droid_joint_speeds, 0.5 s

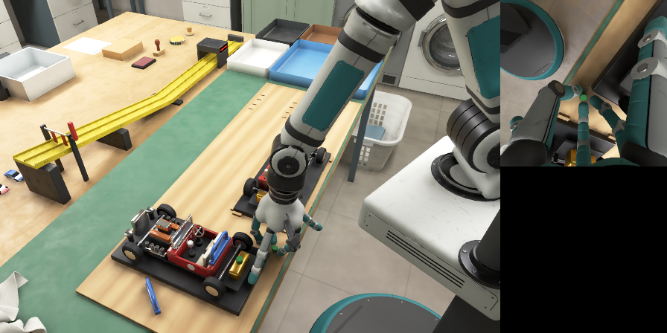R joints -51 21 134 12 21 37, 289 315 28, -1 10 -99, 100 7 0, 20, tips 0 -17 147, 111 -36 131, 11 15 147, -11 15 147, -111 -36 131. Torso joints 687. Base. Camera -86 715 730, 57 -50 -65, -66 -75 0

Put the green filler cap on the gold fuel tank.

[0.00, 0.02, 0.00, 0.01, -0.01, -0.01, 1.00, 0.000, 0.014, -0.002, 0.000, 0.000, 0.000, -0.009, -0.011, -0.002, 0.008, -0.011, -0.002, 0.000, 0.000, 0.000, 0.000, 0.000, 0.000, 0.000]
